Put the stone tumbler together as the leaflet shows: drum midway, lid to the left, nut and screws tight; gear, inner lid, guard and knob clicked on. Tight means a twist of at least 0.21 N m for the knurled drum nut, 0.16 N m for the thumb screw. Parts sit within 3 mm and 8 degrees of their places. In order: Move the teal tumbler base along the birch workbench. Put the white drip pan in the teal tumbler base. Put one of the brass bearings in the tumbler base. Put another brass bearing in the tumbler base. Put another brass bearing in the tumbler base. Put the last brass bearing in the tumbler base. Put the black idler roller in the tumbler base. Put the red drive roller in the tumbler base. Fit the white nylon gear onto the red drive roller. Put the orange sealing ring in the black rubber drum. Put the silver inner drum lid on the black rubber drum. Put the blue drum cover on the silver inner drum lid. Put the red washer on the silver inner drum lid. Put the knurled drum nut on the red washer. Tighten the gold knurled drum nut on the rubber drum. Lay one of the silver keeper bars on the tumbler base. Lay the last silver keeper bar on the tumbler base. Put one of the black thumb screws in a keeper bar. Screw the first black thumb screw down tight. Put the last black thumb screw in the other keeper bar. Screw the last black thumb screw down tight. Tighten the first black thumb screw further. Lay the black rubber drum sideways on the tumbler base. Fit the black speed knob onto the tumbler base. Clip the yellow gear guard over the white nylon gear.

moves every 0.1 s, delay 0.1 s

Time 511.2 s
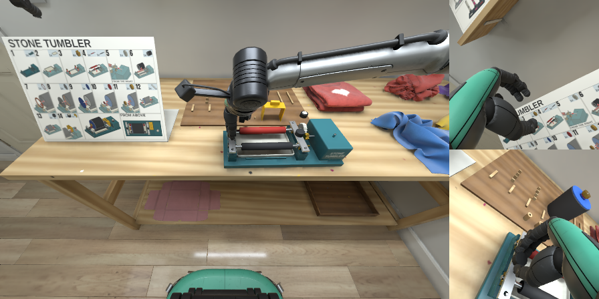C550 R503573329500600500515500599016t513528624i523558626m506559626r490542556l478542551e580506284 L416506344491587548514549414038t515480625i524427625m506427625r490460566l479461559e375516240 E500534

R497499497500519499500t508524492m500486493r500501500
hold
hold
hold
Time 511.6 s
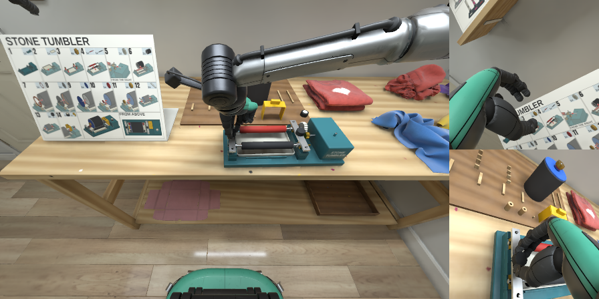C550 R504573329501600501539499592016t514528624i524558626m506559626r490543556l478542551e575506286 L416506343491587548514549414038t515480625i524427625m506427625r490460566l479461559e375516240 E500534

R496500498499496500500t504517495i498488495m499490495
R496500498499489500500t501505499i500496499m500497499
R497500497499474501500t500499500i500501500m500501500e521500492
R497500498500460501500t500498500i499501500m500501500
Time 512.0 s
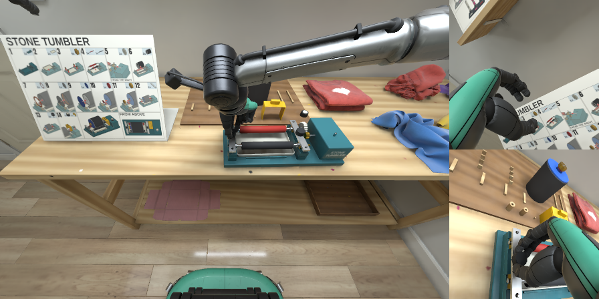C550 R504573329502600500534499594017t515528624i524559626m506560626r490543556l478542551e576506285 L416506343491587548514549414038t515480625i524427625m506427625r490460566l479461559e375516240 E500534

R497500498500452501500t500498500i499501500m500501500
R498500498500450500500t500497500i499501500m500501499e538513485
R499499498500450500500t500495500i500507499m500506499r500499502l500499501
R500499499500450501500t501494500i500511499m500509499r500498503l500499504e526513487
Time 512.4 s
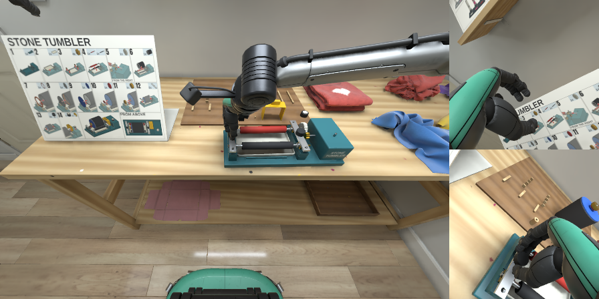C550 R503574329501600500475501597022t514525624i523561627m506563626r490543556l478542551e590509280 L416506344491587548514549414038t515480625i524427625m506427625r490460566l479461559e375516240 E500534

R500499500500452501500t501498500i500508499r500499503l500499503
R501499501500454501500t500501500m500503500r500499506l501499505
R501499502500454501500t500502500m500499500r500499505
R501500501500453501500r500499505l500500503
